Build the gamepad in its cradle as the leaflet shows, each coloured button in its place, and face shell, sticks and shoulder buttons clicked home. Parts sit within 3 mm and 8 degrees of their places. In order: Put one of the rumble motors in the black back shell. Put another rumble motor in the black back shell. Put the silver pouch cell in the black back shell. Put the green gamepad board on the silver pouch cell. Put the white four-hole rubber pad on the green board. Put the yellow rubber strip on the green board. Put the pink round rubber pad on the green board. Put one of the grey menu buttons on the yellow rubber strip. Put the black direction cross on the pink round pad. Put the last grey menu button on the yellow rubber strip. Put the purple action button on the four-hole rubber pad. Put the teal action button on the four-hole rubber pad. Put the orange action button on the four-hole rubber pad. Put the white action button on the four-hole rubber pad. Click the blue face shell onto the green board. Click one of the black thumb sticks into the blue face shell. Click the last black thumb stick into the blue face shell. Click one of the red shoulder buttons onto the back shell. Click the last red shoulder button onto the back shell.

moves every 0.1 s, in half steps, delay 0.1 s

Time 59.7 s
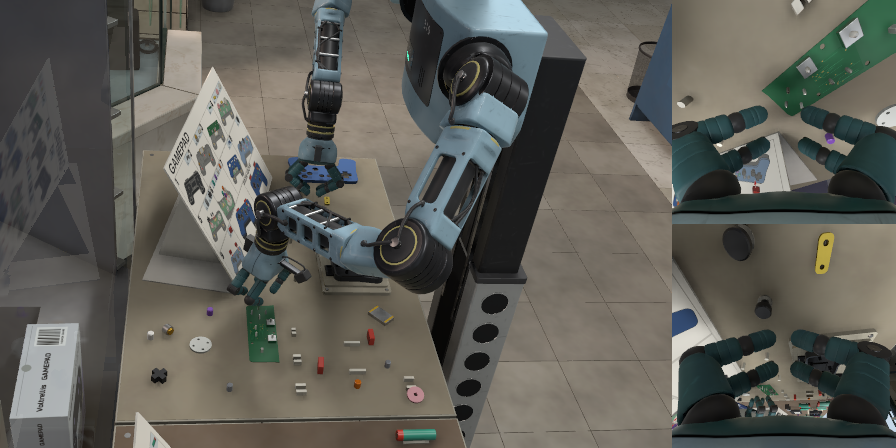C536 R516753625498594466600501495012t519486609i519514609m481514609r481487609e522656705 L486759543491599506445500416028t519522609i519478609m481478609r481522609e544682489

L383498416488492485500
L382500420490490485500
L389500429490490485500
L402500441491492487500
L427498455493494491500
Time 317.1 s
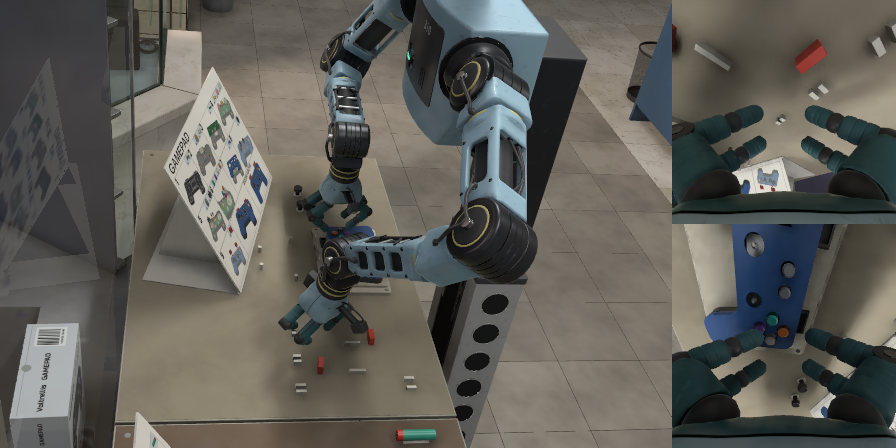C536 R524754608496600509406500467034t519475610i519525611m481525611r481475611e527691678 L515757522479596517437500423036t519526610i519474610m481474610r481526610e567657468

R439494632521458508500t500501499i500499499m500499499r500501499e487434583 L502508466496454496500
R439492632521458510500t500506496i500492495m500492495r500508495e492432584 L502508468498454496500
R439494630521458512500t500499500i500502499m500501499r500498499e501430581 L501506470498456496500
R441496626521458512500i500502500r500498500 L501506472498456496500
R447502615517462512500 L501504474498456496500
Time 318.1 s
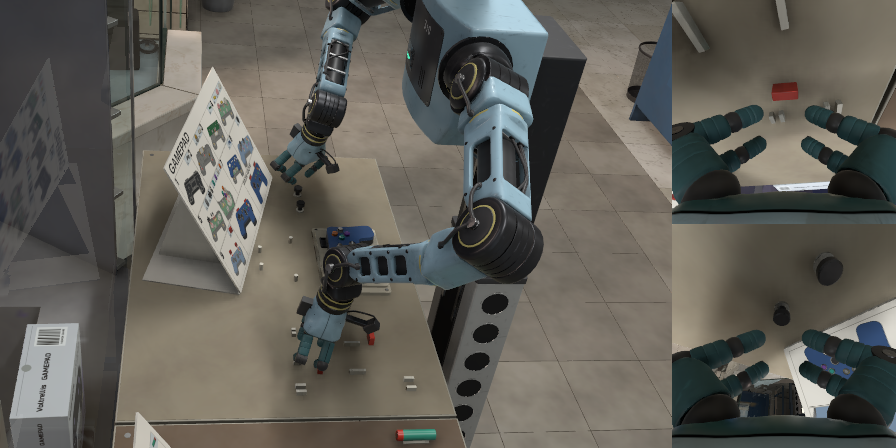C536 R504756649476594523431500427031t519476609i519523609m481523609r481477609e529670703 L515760511479598502491500400036t519526610i519474610m481474610r481526610e568657467

hold
L502500498500494500500
hold
R502500500
hold
hold
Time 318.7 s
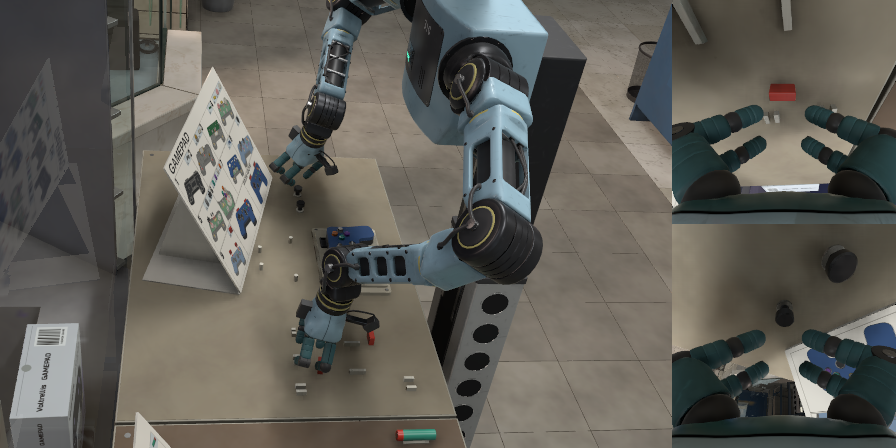C536 R504757650475594524432500427031t519476609i519524609m481523609r481477609e529670703 L515760510479598501498500400036t519526610i519474610m481474610r481526610e568657468

hold
hold
L502498502
L502498504
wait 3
R502506500
R502514500
R502522500
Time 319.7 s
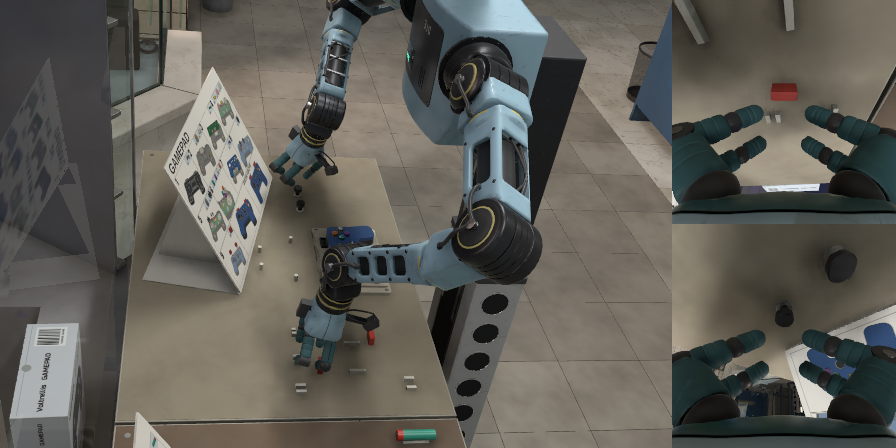C536 R504758650475594524432500427031t519476609i519524609m481523609r481477609e529670703 L515760510479598501498500400036t519526610i519474610m481474610r481526610e568657468

R502524500
R502524500
R502520500
R502514500
R502510500
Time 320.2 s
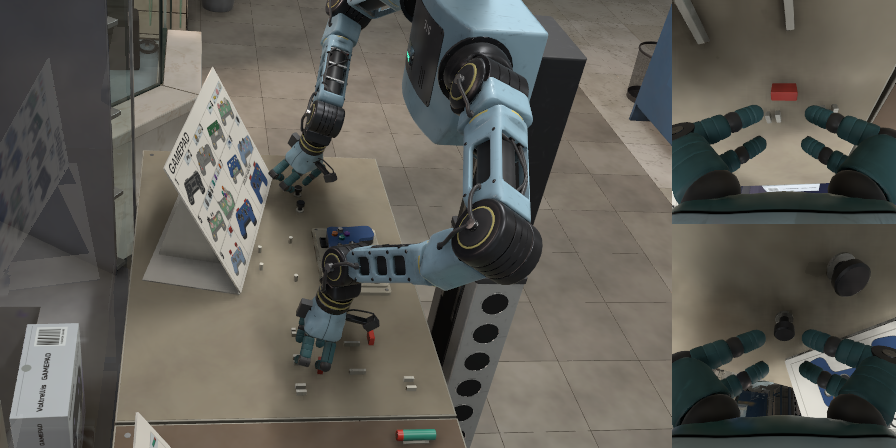C536 R504763650475594524432500427031t519476609i519524609m481523609r481477609e529672701 L515760510479598501498500400036t519526610i519474610m481474610r481526610e568657468

hold
hold
hold
Rt500505500i500495500m500495500r500506500
Rr500510500
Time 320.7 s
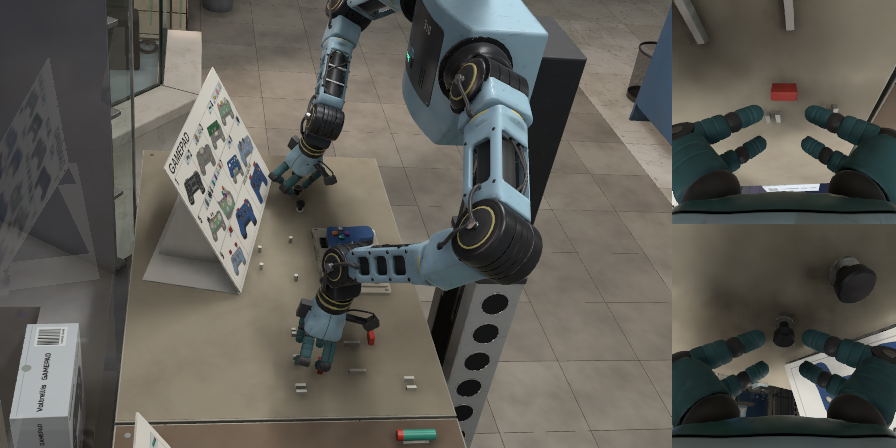C536 R504764649475594524432500427030t519477609i519523609m481522609r481477609e529673701 L515760510479598501498500400036t519526610i519474610m481474610r481526610e568657468

Rt500505500i500495500r500505500
Rt500505500i500495500m500495500r500505500
Rt500505500i500495500m500496500r500503500
Rt500502500i500497500m500498500r500501500
Rt500501499i500497498m500498499r500503499
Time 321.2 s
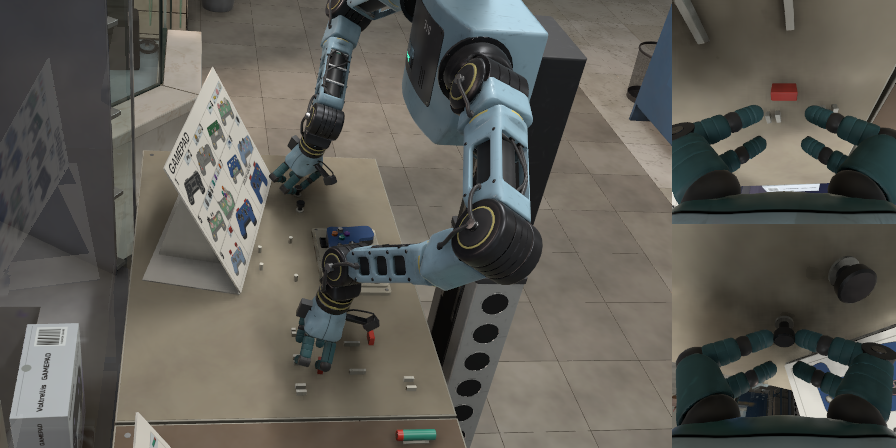C536 R504764650475594524432500427016t519484610i519516610m481516609r481485609e529673701 L515760510479598501498500400036t519526610i519474610m481474610r481526610e568657468

Rt500503497i500494496m500496497r500505497
Rt500505496i500492494m500493495r500508495
Rr500506496
Rt500505497i500492496m500495498r500504497
Rm500498500r500502500
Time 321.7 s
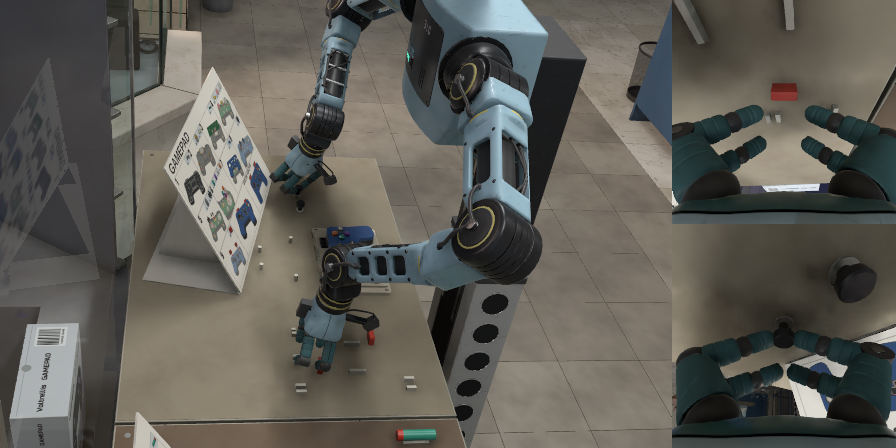C536 R504764650475594524432500427014t519485608i519515608m481509604r481492604e529673701 L515760510479598501498500400036t519526610i519474610m481474610r481526610e568657468

Rr500501500
Rt500505498
hold
hold
R502498500i500494497m500501501r500499501
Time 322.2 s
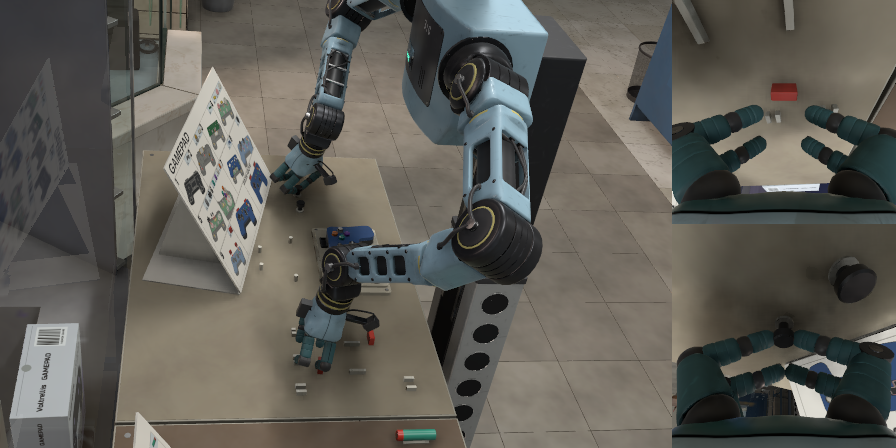C536 R504764650475594524432500427014t519485608i519515609m481509605r481493605e529673701 L515760510479598501498500400036t519526610i519474610m481474610r481526610e568657468

R502494500t500504498
R502488500i500495497m500502501r500498501
R502476498t500503498m500502501
R504462496500498500500r500498501
R510452485500496500500r500499501
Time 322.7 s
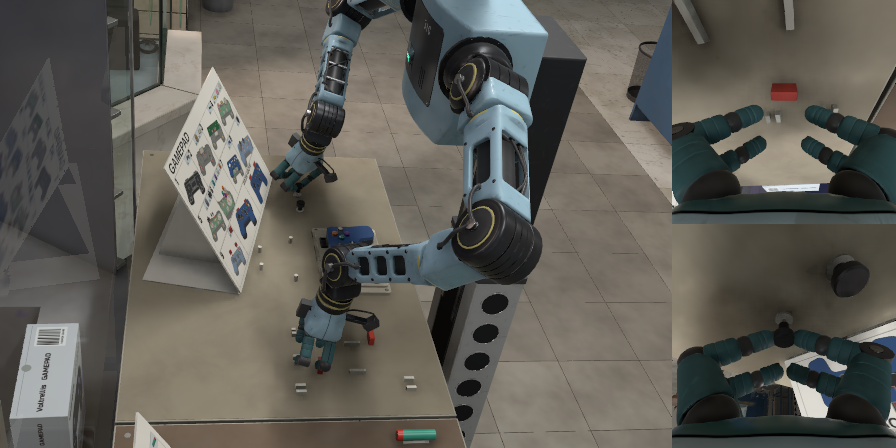C536 R504761649475594524432500427014t519485609i519515609m481510606r481491606e529672701 L515760510479598501498500400036t519526610i519474610m481474610r481526610e568657468

R518452466500490500500t500504498i500494496m500499500r500501500
R531460439500482500500i500493496e480514478
R546474413500476500500r500502499
R557484392500470500500 L502500500
R564494380500466500500i500494496r500500499
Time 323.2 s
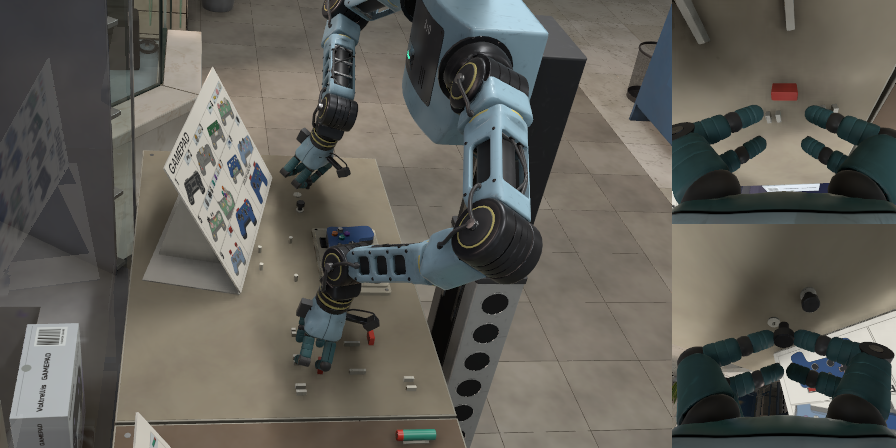C536 R510753636472594520442500419014t519485609i519515609m481510606r481492606e526676697 L515760510479598501498500400036t519526610i519474610m481474610r481526610e568657468

R569496375500464500500m500501500r500499500
R569496373500464500500t500503498i500495497r500498501
R569496373500464500500e485562388
R567496373498466500500r500499501e489554384
R561498384498468500500t500504498i500494497r500501500e494544391
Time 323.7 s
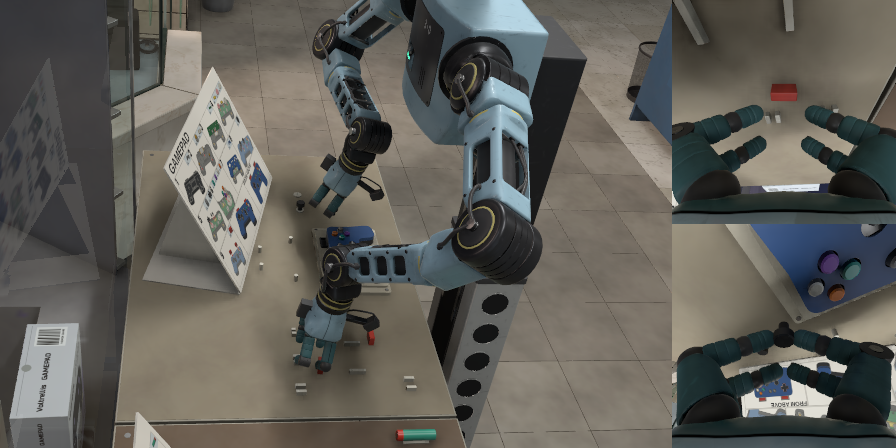C536 R524752610468594513464501407014t519485609i519515609m481510606r481491606e523690675 L515760510479598501498500400036t519526610i519474610m481474610r481526610e568657468

R553498403498474498500i500494496m500499500
R540498430498480498500i500493496
R525498459
R512502481498494500500i500494496
R505506494
